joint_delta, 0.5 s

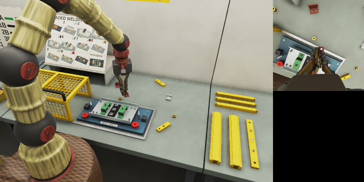R joints 17 4 32 100 1 43 -43, 512 -147 917, 1 0 -100, 42 -91 0, 2. Torso joints 157. Camera -364 -461 1603, 77 22 -60, 25 -97 -2

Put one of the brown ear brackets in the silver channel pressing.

R572456508548496492020498
